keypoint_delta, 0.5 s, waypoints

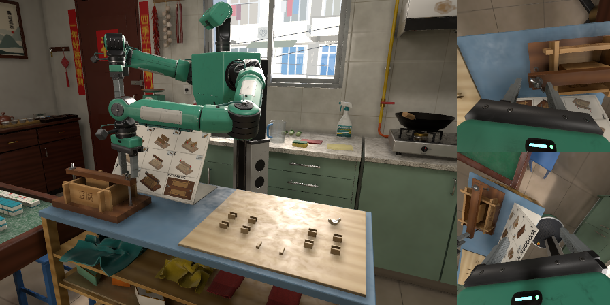R -466 104 1288, -1 100 0, -21 -1 98, 110. L -327 326 923, -1 100 0, -78 0 63, 52. Base. Camera 476, 0 27 96, 100 0 0

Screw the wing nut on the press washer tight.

R499500500 L494505506499499500499500500 B500500500
